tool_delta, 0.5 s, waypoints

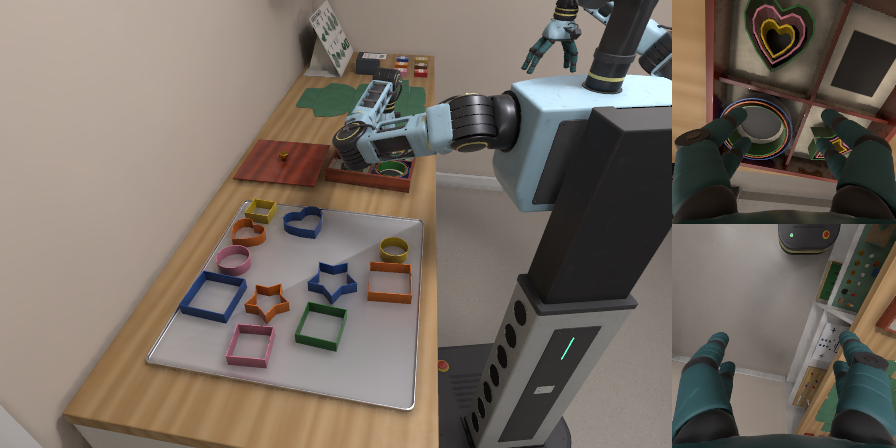R 639 428 1282, 0 100 0, -100 0 -9, 112, tips 19 -66 131, 19 66 131, -19 66 131, -19 -66 131. L 142 653 1189, 0 100 1, 1 -1 100, 76, tips 18 46 131, 19 -46 131, -19 -46 131, -19 46 131. Base. Camera 1589, 0 63 78, 100 0 0

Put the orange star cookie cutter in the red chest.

R500501500500500500500 L623324500501500498500t500500500i500500500m500500500r500500500 B500500500
